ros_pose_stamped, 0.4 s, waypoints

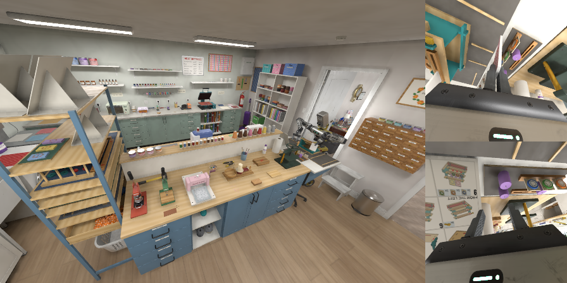R 580 97 162, 56 37 -74, -55 83 0, 51. L 480 391 237, 15 -32 -94, 91 42 0, 5. Base. Camera 2257 1838 1199, -17 -85 -49, -98 17 5
right_pose: {position: {x: 0.5800, y: 0.0968, z: 0.1624}, orientation: {x: -0.271, y: 0.893, z: 0.102, w: 0.345}}
right_gripper: {position: 0.0508}
left_pose: {position: {x: 0.4802, y: 0.3906, z: 0.2366}, orientation: {x: 0.528, y: 0.830, z: -0.095, w: 0.150}}
left_gripper: {position: 0.0050}
base: {forward: 0.0000, left: 0.0000, turn_left: 0.000}

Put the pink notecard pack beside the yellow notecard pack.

right_pose: {position: {x: 0.5803, y: 0.0954, z: 0.1624}, orientation: {x: -0.271, y: 0.892, z: 0.103, w: 0.346}}
left_pose: {position: {x: 0.4805, y: 0.3892, z: 0.2366}, orientation: {x: 0.528, y: 0.830, z: -0.094, w: 0.149}}
left_gripper: {position: 0.0000}
base: {forward: 0.0000, left: 0.0000, turn_left: 0.073}
